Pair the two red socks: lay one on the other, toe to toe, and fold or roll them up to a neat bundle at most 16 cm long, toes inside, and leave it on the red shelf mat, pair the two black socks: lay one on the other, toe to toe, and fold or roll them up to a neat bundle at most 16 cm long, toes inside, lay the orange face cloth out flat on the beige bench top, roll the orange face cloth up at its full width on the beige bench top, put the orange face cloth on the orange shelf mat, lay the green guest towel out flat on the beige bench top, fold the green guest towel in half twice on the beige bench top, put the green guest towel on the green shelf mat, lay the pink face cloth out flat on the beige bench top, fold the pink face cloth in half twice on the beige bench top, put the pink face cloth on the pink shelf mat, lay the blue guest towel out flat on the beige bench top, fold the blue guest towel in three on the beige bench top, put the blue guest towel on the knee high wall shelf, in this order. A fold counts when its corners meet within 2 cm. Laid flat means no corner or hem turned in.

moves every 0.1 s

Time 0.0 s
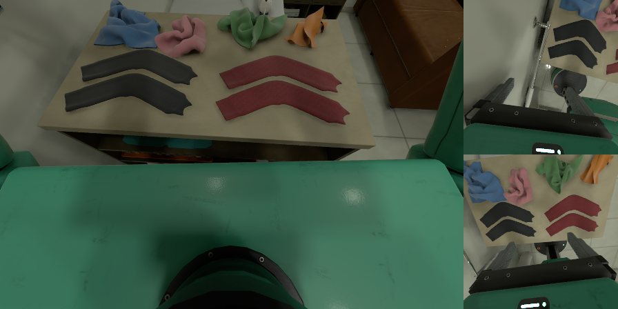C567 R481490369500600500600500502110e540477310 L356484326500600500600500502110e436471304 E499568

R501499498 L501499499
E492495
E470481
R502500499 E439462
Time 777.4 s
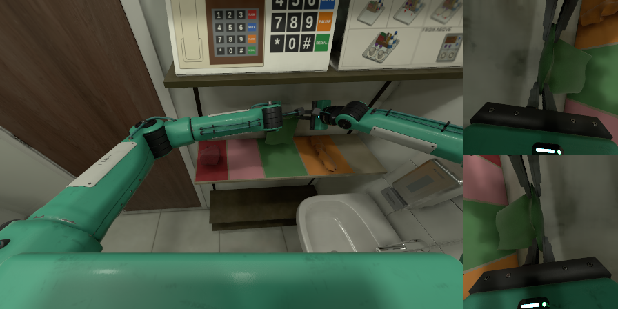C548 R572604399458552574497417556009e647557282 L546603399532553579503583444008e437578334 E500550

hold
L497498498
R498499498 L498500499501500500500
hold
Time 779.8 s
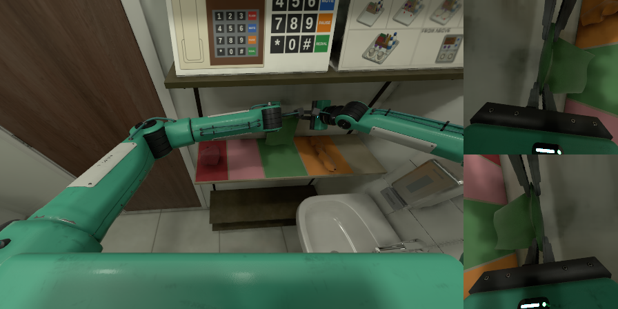C548 R572604400458552574497417556009e647556283 L546604399533552579503583444008e438579334 E500550

hold
hold
hold
hold
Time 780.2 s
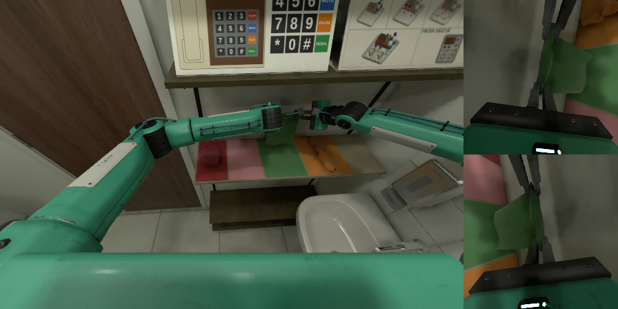C548 R572604400458552574497417556009e647556283 L546604399533552579503583444008e438579334 E500550

hold
hold
hold
hold
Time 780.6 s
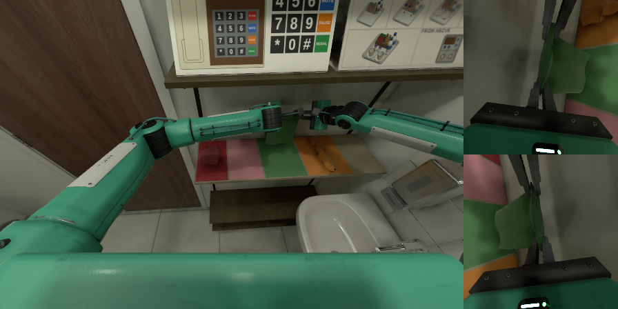C548 R572604400458552574497417556009e647556283 L546604399533552579503583444008e438579334 E500550

hold
hold
hold
hold
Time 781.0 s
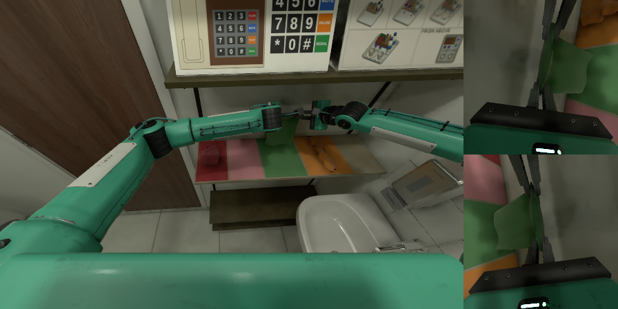C548 R572604400458552574497417556009e647556283 L546604399533552579503583444008e438579334 E500550

R499506494504500500500 L499505493505500500500
R499512489508500501500 L499511488508500500500
R500512484509500501500 L499512484509500500500
R500508482508500501500 L500509483508500500500
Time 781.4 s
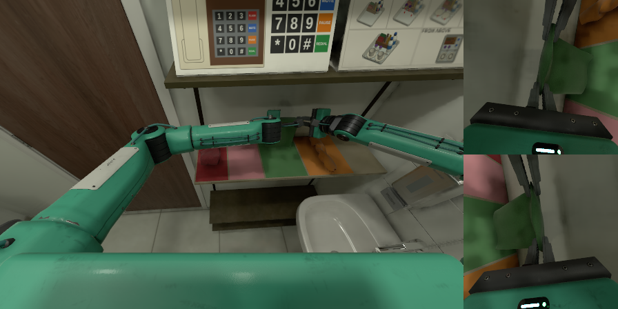C548 R573608395458544579497412548009e649562279 L547608394533544584503588453008e437583333 E500550

R500506481508500500500 L500507481508500501500
R500505481508500500500 L500505481507500501500
R500505482507500500500 L500505481506500500500e502507498
R500505483506500501500 L501506482506500500500
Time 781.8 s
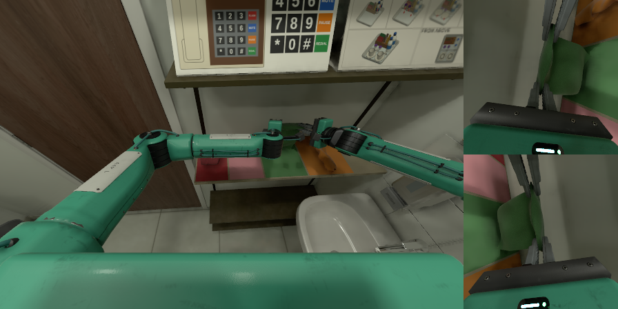C548 R573611388457536583497408539009e651570271 L547611387532536587502592461008e436587332 E500550

R500506484505500501500 L500507484506500500500
R500507484505500500500 L500507485505500500500
R499508484505500500500 L499508485505499500500
R499509484505500500500 L500509484505500500500
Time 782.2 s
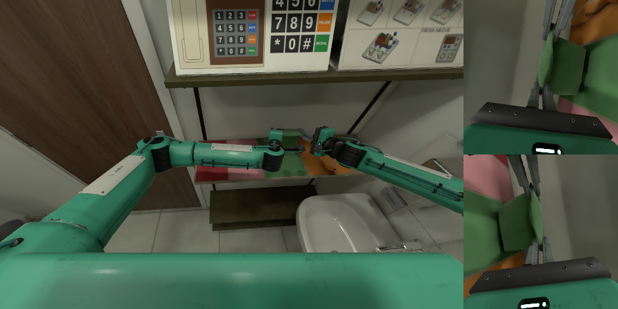C548 R573615381457530585498406533009e653576263 L548615380532530590502595468008e437591330 E500550

R500510485505500500500 L500511485504500500500
R500511486504500500500 L499511486504500501500
R500512486504500501500 L499512486504500501500e504507497
R499512486504500501500 L499513485504500500500
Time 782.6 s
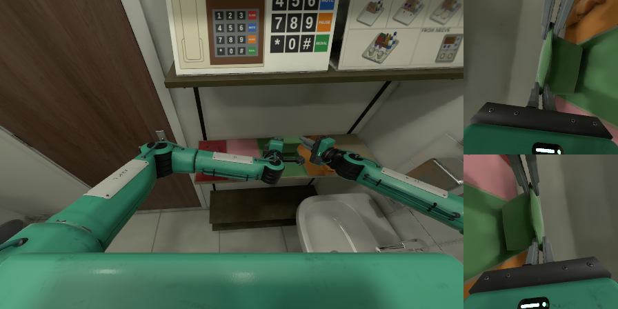C548 R574620375457525587499404528009e652583256 L548620375532525591501596473008e438595329 E500550

R499513486504500500500 L500513486503500500500
R500512488504500500500 L500512487503500500500
R500507492 L499507492
L499502496
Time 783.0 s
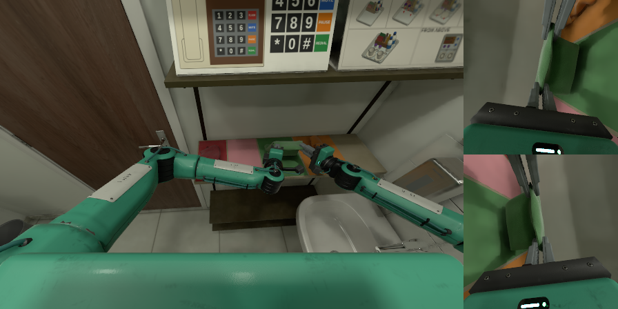C548 R574625371457522587499403524009e651591250 L548625371532522592501597476008e438599327 E500550

hold
hold
hold
hold
R499498498
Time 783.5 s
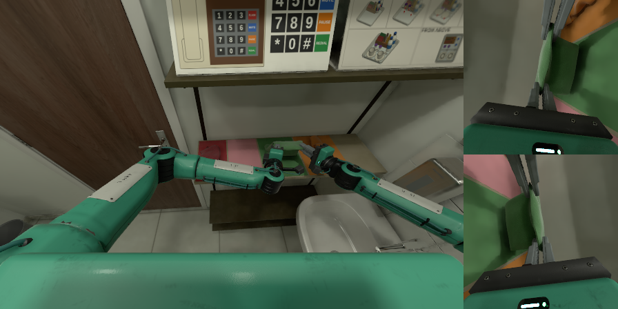C548 R574625371457522587499403524009e651591250 L548625371532523592501597476008e438599327 E500550

L499498499
R499498498
hold
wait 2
R498504494504500500500 L499503493505500500500
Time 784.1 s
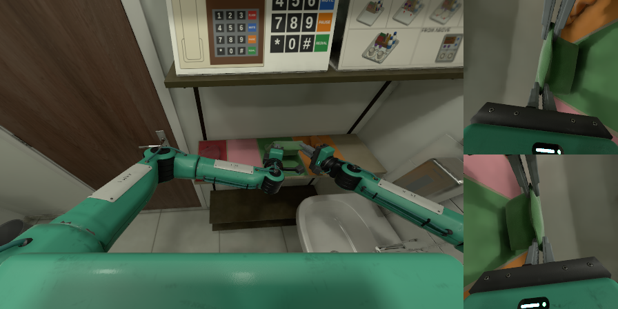C548 R574625371457522587499403524009e651591250 L548625371532523592501597476008e438599327 E500550

R498509489508500500500 L500509488509500501500
R499511486510501501500 L500512485510500501500
R500511485510501501500 L499511486510500500500
R500512486510500501500 L499512487510500500500e507508495
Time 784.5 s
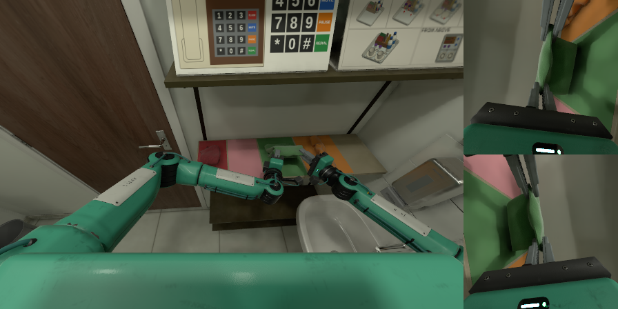C548 R574629366457511589500401512009e642609236 L548630366532511594500599489008e440604325 E500550

R499512487510500500500 L499512487509500500500
R500513487510501500500 L500511487509500501500
R501512486509501501500e440549467 L500512486508499501500
R501512485508500501500e440542473 L500513485508500500500
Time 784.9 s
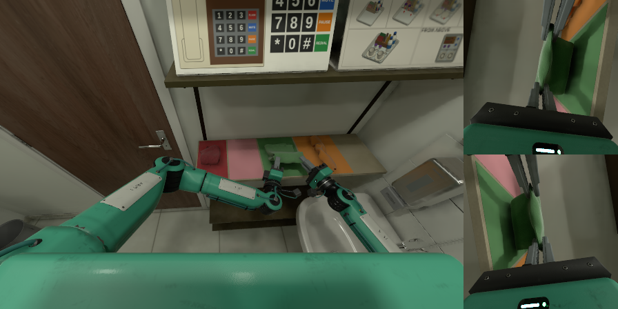C548 R575635361457499590500400499009e620631221 L549635360532499595499600501008e444607322 E500550

R500512486508500500500e443534479 L500512485508500500500
R500512486509500500500 L500513486508500501500
R500512486508500501500 L500513486508500501500
R500513485507500501500 L500513485507500500500
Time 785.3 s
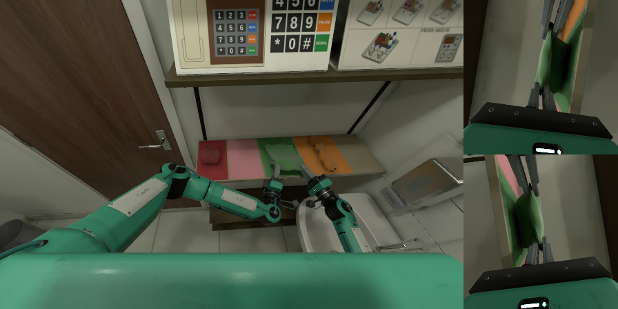C548 R575640356457490590501401489009e598643213 L549640355532490594499599511008e447612318 E500550

R499513485506500500500 L500513485506500500500
R499514485505500500500 L500513485505500500500
R500512486505500500500 L499512486505500500500e509507492
R500507491 L499507490e506503496
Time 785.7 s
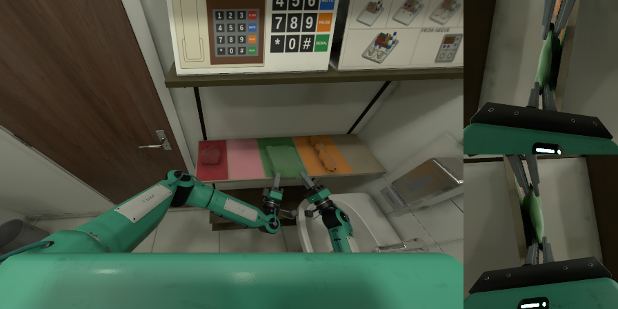C548 R575647350457483589501402481009e586646209 L550647349532482593499598519008e450616315 E500550

L499502496
hold
hold
hold
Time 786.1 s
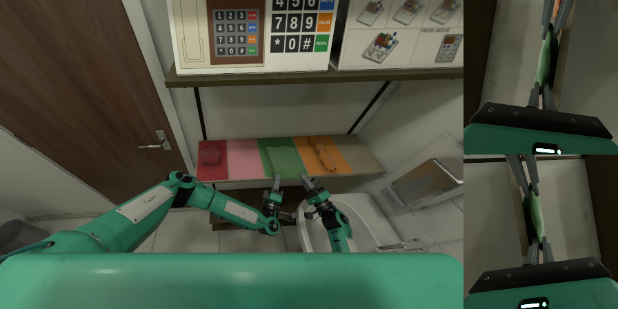C548 R576648348457481588501402480009e585646208 L550648348532481593499598521008e451617314 E500550

hold
R499499500494500500500 L499499500494500500500
R499500500487500499500 L499500500487500499500
R499501500483500499500 L500501500484500499500
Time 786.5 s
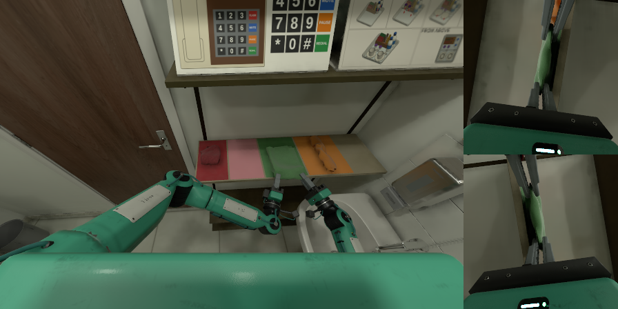C548 R576648349457490590501401489009e593643207 L550648348532490594499599511008e449617315 E500550

R499501500483500499500 L499502500483500499500
R499501500483500499500 L499501500482500499500e491497504
R498501500483500498500 L499501500482500499500e492496505
R498501500484500499500 L499501501484500499500e493497503
